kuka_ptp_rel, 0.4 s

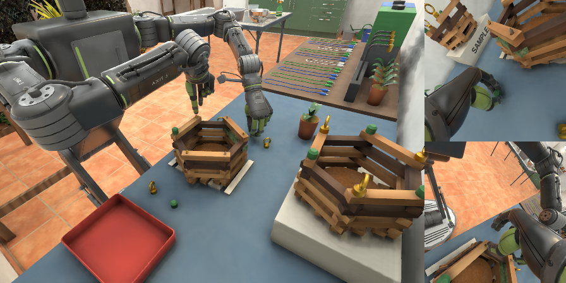R joints 88 12 -80 91 113 -73 -44, 368 94 144, 1 -1 -100, -51 86 -1, 34, tips 15 23 124, 24 71 125, 6 71 125, -10 40 66, -21 39 60. L joints 91 59 -105 103 82 -38 8, 509 216 24, -1 -1 -100, -77 63 0, 9, tips 15 -34 124, 24 -59 125, 6 -58 125, -10 -42 56, -22 -41 51. Torso joints 391. Base. Camera 758 -377 482, -46 64 -62, 83 56 -3

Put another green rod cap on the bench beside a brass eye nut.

R: GRIP(33.9)
L: PTP_REL {A1 -1.07, A2 -0.37, A3 -0.17, A4 -0.52, A5 -0.83, A6 0.95, A7 0.20}
L: GRIP(0.0)
